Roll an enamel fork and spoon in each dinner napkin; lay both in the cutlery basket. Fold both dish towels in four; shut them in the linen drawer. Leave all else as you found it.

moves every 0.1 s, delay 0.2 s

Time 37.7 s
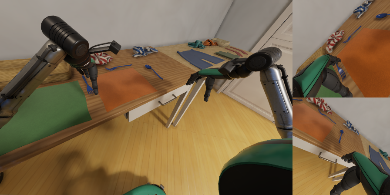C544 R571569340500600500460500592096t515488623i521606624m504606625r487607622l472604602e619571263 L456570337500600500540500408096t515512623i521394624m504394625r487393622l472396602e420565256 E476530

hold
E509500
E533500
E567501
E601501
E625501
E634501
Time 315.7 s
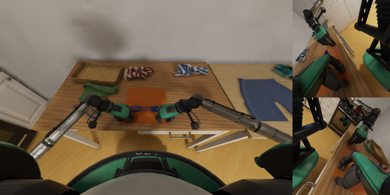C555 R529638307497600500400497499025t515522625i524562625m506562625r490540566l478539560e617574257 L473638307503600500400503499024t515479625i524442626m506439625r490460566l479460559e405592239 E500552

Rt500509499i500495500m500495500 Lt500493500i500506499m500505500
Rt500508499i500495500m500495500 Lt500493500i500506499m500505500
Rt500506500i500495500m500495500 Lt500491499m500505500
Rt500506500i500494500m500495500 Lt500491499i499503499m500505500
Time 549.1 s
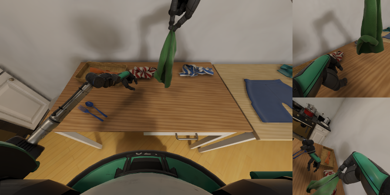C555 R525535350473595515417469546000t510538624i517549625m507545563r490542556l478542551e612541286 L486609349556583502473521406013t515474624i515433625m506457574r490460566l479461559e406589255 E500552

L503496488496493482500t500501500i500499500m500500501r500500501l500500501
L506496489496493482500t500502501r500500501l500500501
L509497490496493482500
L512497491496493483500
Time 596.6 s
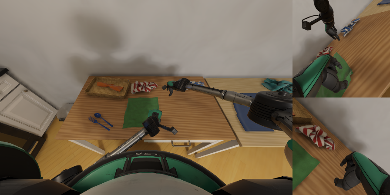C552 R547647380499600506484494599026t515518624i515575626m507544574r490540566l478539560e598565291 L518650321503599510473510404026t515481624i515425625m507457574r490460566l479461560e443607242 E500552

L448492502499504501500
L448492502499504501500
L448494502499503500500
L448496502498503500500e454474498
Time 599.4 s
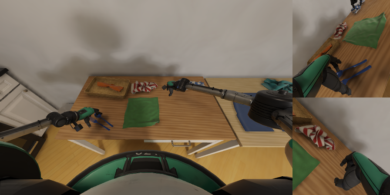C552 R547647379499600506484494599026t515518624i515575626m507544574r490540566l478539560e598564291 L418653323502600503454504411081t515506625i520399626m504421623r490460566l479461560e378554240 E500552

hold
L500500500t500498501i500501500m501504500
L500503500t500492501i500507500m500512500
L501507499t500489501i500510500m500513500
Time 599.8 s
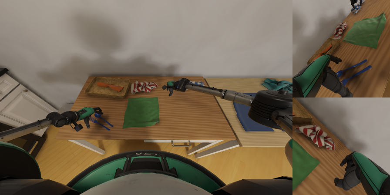C552 R547647379499600506484494599026t515518624i515575626m507544574r490540566l478539560e598564291 L418653323502600503454504411096t515512623i524397625m506394625r490460566l479461560e378554240 E500552

L501508499t500486501m500512500
L501508499i500509499m500512500
L501507500t500495499i500511500m500512500
L501508499t500497498i500512500m500512500
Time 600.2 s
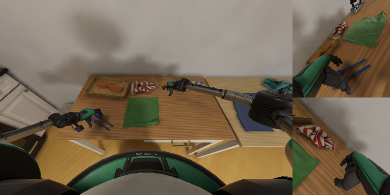C552 R547647379499600506484494599026t515518624i515575626m507544574r490540566l478539560e598564291 L418656323502600503454504411075t515499626i524408626m506410625r490460566l479461560e379556240 E500552

L501509499t500492499i500512500m500512500
L501511499t500489500i500512500m500512500
L500511500t500488500i500512500m500511500
L500511500t500489500i500507500m500505500
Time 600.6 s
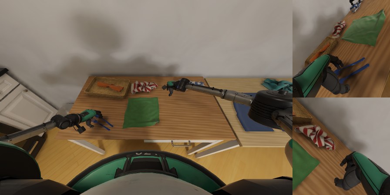C552 R547647379499600506484494599026t515518624i515575626m507544574r490540566l478539560e598564291 L418659322502600503454504411052t515491624i524423625m506425625r490460566l479461560e380559240 E500552

L500510500t500489500i500506500m500504500
L500509500t500489500
L501506500t500499500i500503500m500503500
L500502501t501494499i500506499m500505499r500500498l500500498
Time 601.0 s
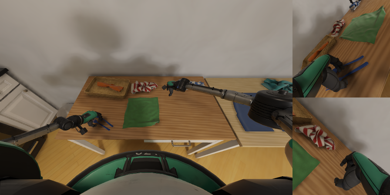C552 R547647379499600506484494599026t515518624i515575626m507544574r490540566l478539560e598564291 L419664322502600503454504411030t515478624i524433626m506433625r490460566l479461560e381562240 E500552

Lt500497500i500501500m501500500r500499500l500499500
Lt500493499i500502499m500501499r500500499l500500499
L500500500t500499500i500497500m500498500r500500501l500500501
L500502499i500498500
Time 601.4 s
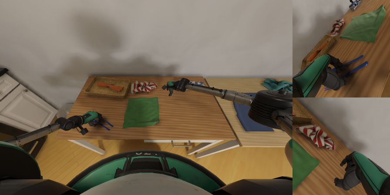C552 R547647379499600506484494599026t515518624i515575626m507544574r490540566l478539560e598564291 L419665323502600503454504411020t515472624i524437625m507436625r490460565l479461559e382563241 E500552

L500505499m500498501
L500507499
L500508500
L499508500
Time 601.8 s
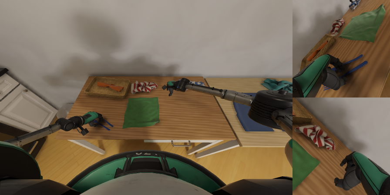C552 R547647379499600506484494599026t515518624i515575626m507544574r490540566l478539560e598564291 L419666322502600503455504411021t515471624i524435625m506435625r490460566l479461560e382564241 E500552

L500507500
L500504500
hold
hold
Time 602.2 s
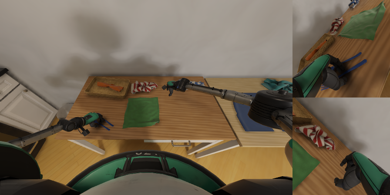C552 R547647380499600506484494599026t515518624i515575626m507544574r490540566l478539560e598564291 L418669323502600503454504411022t515472624i524435625m506435625r490460566l479461560e383566242 E500552

Lt500496500i500504500m500505500
hold
Li500504500m500505500
Lt500495500i500504500m500505500
Li500504500m500505500
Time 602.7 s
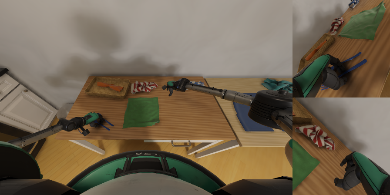C552 R547647380499600506484494599026t515518624i515575626m507544574r490540566l478539560e598564291 L418669323502600503454504411018t515471624i524438625m506438625r490460566l479461560e383566242 E500552

Lt500495500i500504500m500505500
Lt500494500i500505500m500506500
Lt500493500i500505500m500506500
Lt500492499i500505500
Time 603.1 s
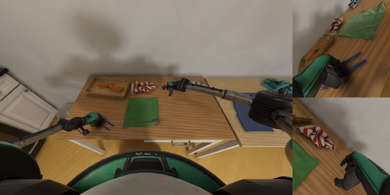C552 R547647380499600506484493599026t515518624i515575626m507544574r490540566l478539560e598564291 L418669323502600503454504411011t515469625i524442625m506444626r490460566l479461560e383566242 E500552

Lt500494499m500502499
Lt500490497i499501499m499504498r500500499l500500499
Lt501485495i499503498m499506496r500500497l501500497
Lt501482494i498505498m499508496
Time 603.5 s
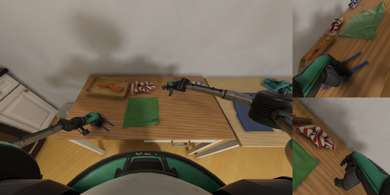C552 R547647380499600506484493599026t515518624i515575626m507544574r490540566l478539560e598564291 L418669323502600503454504411005t515467626i524447626m507448626r490460566l479461560e383566242 E500552

Li499506498r500500497
Li499507497r500500497l501500498
Li499507497l501500498
Lr500500497l500500498
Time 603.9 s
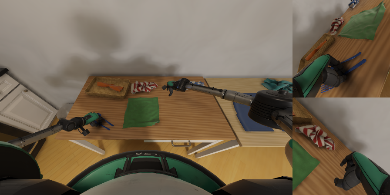C552 R547647380499600506484494599026t515518624i515575626m507544574r490540566l478539560e598564291 L418669323502600503454504411003t515465625i523447625m506448626r490460563l479461557e383566242 E500552

Lr500500497l500500498
hold
L500500500m499508496r500499497l500499498
L500497499
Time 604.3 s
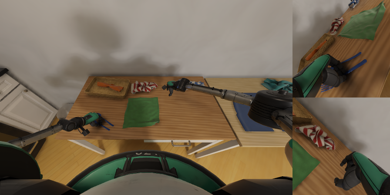C552 R547647380499600506484493599026t515518624i515575626m507544574r490540566l478539560e598564291 L418669323502600503454504411002t515465625i524447625m506448626r490460560l479461554e383566242 E500552

L500493499
L499491500r499499499l500499499
L499490500
L500490500
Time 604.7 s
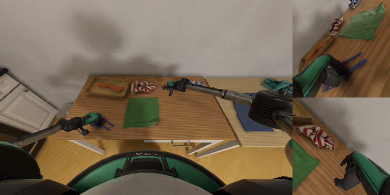C552 R547647379499600506484494599026t515518624i515575626m507544574r490540566l478539560e598564291 L418668322502600503454504411002t515465625i524447625m505448626r490459557l479460552e383565241 E500552

L500492499r500498499l500499499
L500495500
hold
hold
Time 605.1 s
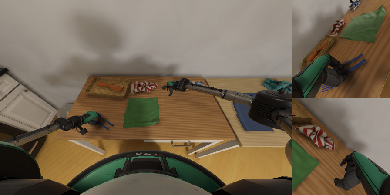C552 R547647380499600506484494599026t515518624i515575626m507544574r490540566l478539560e598564291 L418664322502600503454504411002t515465625i524447625m505448626r490458556l478459551e381563241 E500552

hold
L504495501
L507490503
L511488504
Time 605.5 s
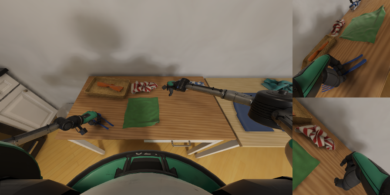C552 R547647379499600506484494599026t515518624i515575626m507544574r490540566l478539560e598564291 L418664322502600503454504411002t515465625i524447625m505448626r490457556l478458551e381562241 E500552

L514489505
L521492506500497500500
L526496507500495500500
L531498508500493500500
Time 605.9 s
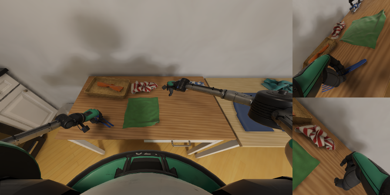C552 R547647379499600506484494599026t515518624i515575626m507544574r490540566l478539560e598564291 L423659324502600503455504411002t515465625i524447625m505448626r490457556l478458551e381562240 E500552

L534498510500493500500
L534499510501492500500
L534500509501493500500
L534500509500493500500
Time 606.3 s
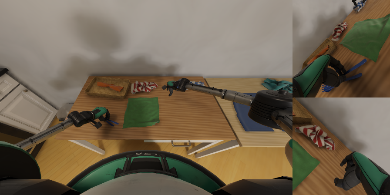C552 R547647380499600506484494599026t515518624i515575626m507544574r490540566l478539560e598564291 L436659328502600503464504407002t515465625i524447625m505448626r490457556l478458551e387573238 E500552

L535499510500493500500
L535499510500493500500
L535500509500493500500
L534500509500493500500
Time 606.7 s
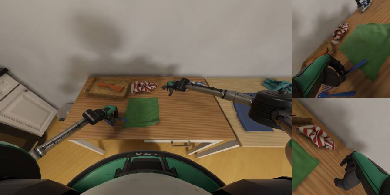C552 R547647379499600506484494599026t515518624i515575626m507544574r490540566l478539560e598564291 L450659332502600504473504404002t515465625i524447625m505448626r490457556l478458551e397586238 E500552

L535500509500493500500
L535500510501493500500
L535499510501493501500
L534500509500493501500
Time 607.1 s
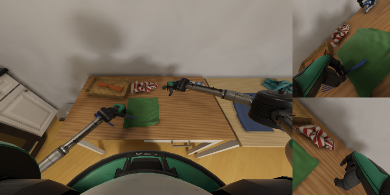C552 R547647379499600506484494599026t515518624i515575626m507544574r490540566l478539560e598564291 L464659336502600503483504401002t515465625i524447625m505448626r490457556l478458551e410596241 E500552

L534500508500493500500
L533501508500493500500
L531500508500494500500t500484495
L526501508501495500500
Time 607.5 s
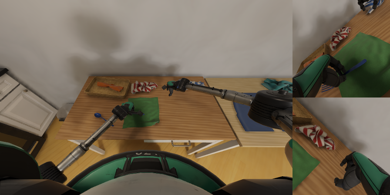C552 R547647379499600506484494599026t515518624i515575626m507544574r490540566l478539560e598564291 L478659340501600504493504400002t515465625i524447625m505448626r490457556l478458551e424603244 E500552

L521504507501496500500e520502510
L518506505500496500500e516501510
L517507504500497500500e512500511
L514507504500497500500m500509495e509499511
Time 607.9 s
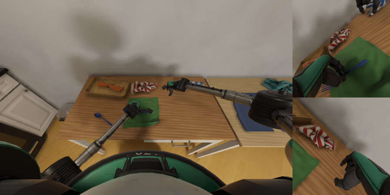C552 R547647380499600506484494599026t515518624i515575626m507544574r490540566l478539560e598564291 L488660343501600504500504400002t515465625i524447625m505448626r490457556l478458551e435605248 E500552

L511506503500497500500e506498510
L507505502e503498508
L505506500e500498507
L503506500e497498507
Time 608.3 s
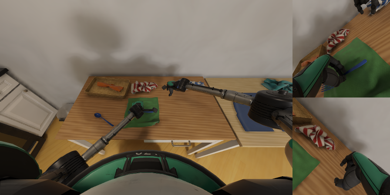C552 R547647379499600506484494599026t515518624i515575626m507544574r490540566l478539560e598564291 L494663345500600504505504400002t515465625i524447625m506448626r490457556l478458551e439605253 E500552

L501507500e496498506
L500507500
L499506500
L500504500
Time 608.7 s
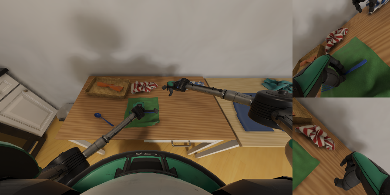C552 R547647379499600506484494599026t515518624i515575626m507544574r490540566l478539560e598564291 L495666345500600504505504400002t515465625i524447625m506448626r490457556l478458551e439604256 E500552

hold
L500500500
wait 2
L500501500
L500503500
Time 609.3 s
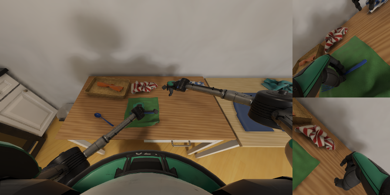C552 R547647379499600506484494599026t515518624i515575626m507544574r490540566l478539560e598564291 L495668345501600504505504400002t515465625i524447625m506448626r490457556l478458551e439604256 E500552

hold
hold
Lt502483494m499508496
hold
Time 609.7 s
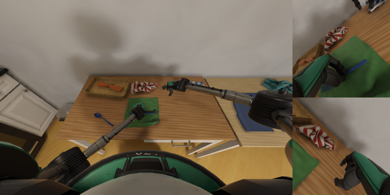C552 R547647379499600506484494599026t515518624i515575626m507544574r490540566l478539560e598564291 L495669345500600504505504400002t515465625i524447625m506448626r490457556l478458551e439604256 E500552

Li498506498m500508496
Lt501489496i499502499m500503497r500501502l500501501
Lt500499499i500494500m501494499r500501504l501501503
Lt500506500i501489501m500488500r500503507l501502507
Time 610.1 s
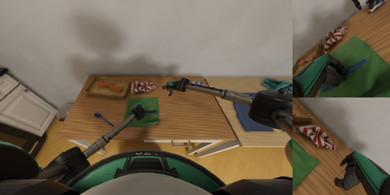C552 R547647379499600506484494599026t515518624i515575626m507544574r490540566l478539560e598564291 L495669345501600504505504400002t515464625i524447625m506448626r490457556l478458551e439604256 E500552

Lt500508500i501490500m500489500r500502508l501501505
Li500493500m500492500l500501502
Lt500503500i499498500m500497500r500500502l500500502
Lr500500501
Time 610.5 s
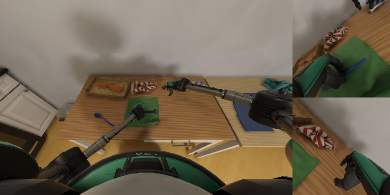C552 R547647379499600506484494599026t515518624i515575626m507544574r490540566l478539560e598564291 L495668345501600504505504400018t515470624i524436626m506436625r490460564l479460557e439604256 E500552

hold
Lm500501500r500500501l500500501
hold
L500498500
L500496500l501501501
L500492500
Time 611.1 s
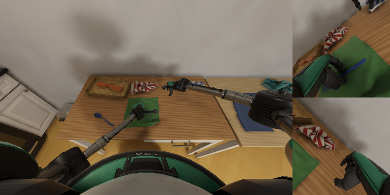C552 R547647379499600506484494599026t515518624i515575626m507544574r490540566l478539560e598564291 L495668345500600504505504400021t515471624i523435626m506435625r490460566l478460559e439604256 E500552

L500488500
L500482500
L499480500
L499486500
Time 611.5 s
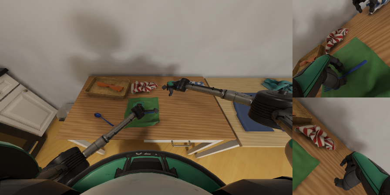C552 R547647379499600506484494599026t515518624i515575626m507544574r490540566l478539560e598564291 L495665345500600504505504400021t515471624i523435626m506436625r490460566l479461560e439604256 E500552

L500494500
hold
hold
L486495498500503500500t500502500i500497500m500497500
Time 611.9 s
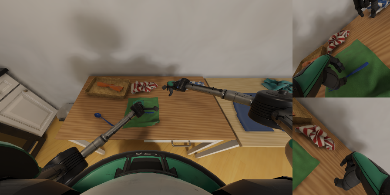C552 R547647380499600506484494599026t515518624i515575626m507544574r490540566l478539560e598564291 L494660345500600504505504400021t515471624i523435626m506436625r490460566l479461560e438604256 E500552

L471491497500506500500t500503500
L462489496500508500500m500497500
L462489496500508500500e459488494
L462490495500508500500
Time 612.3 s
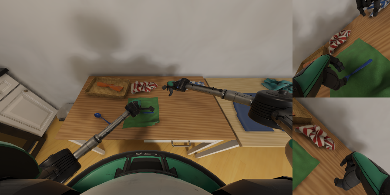C552 R547647379499600506484494599026t515518624i515575626m507544574r490540566l478539560e598564291 L487658344501600504500504400026t515473624i523433626m506433625r490460566l479461560e432603254 E500552

L463492495500509500500
L463495494500510500500
L462497494500510500500
L460500493500510500500
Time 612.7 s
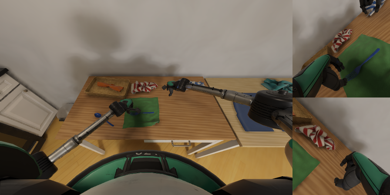C552 R547647379499600506484494599026t515518624i515575626m507544574r490540566l478539560e598564291 L472654342501600504487504401027t515474624i523432626m506432625r490460566l479461560e416598251 E500552

L459502494500510500500
L458503493499510500500
L457503492499510500500
L458502492500510500500
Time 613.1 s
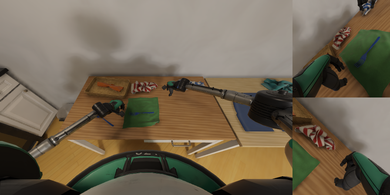C552 R547647380499600506484494599026t515518624i515575626m507544574r490540566l478539560e598564291 L456654339501600504473505404027t515474624i523432626m506432625r490460566l479461560e401589247 E500552

L459502492500511499500
L459501492500511499500
L459501492500510500500
L463504492499510500500
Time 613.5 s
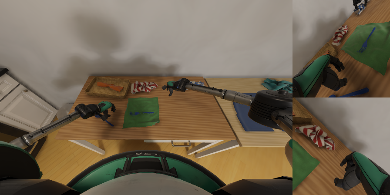C552 R547647379499600506484494599026t515518624i515575626m507544574r490540566l478539560e598564291 L439655336502600504459505409027t515474624i523432626m506432625r490460566l479461560e389576246 E500552

L469507494499509500500
L478510496500506500500
L487512497
L495509497
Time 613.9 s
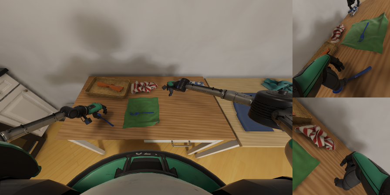C552 R547647380499600506484494599026t515518624i515575626m507544574r490540566l478539560e598564291 L424657333502600503447504415027t515474624i523432626m506432625r490460566l479461560e383564247 E500552

hold
L500500500
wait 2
L500504500
L501508500
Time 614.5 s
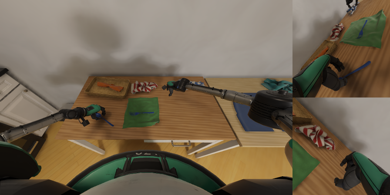C552 R547647379499600506484494599026t515518624i515575626m507544574r490540566l478539560e598564291 L422660332502600503446504416027t515474624i523432626m506432625r490460566l479461560e383565247 E500552

L502510499
L502509499500499500500
L503509500
L502510500
